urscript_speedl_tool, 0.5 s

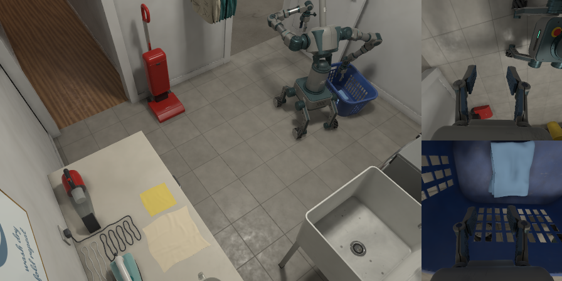R 1331 2072 2377, 0 100 -1, 38 -1 -93, 54. L 852 1573 2480, 1 100 -1, 31 -1 -95, 54. Base. Camera 2310, 0 80 60, 100 0 0

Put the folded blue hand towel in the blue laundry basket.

speedl(in_tool([-0.002, 0.025, 0.223, 0.00, 0.01, -0.01]), a=5) # right
rq_move(128) # right
speedl(in_tool([0.000, 0.000, 0.000, 0.00, 0.00, 0.00]), a=5) # left
rq_move(111) # left
set_base([0.000, 0.000, 0.000])
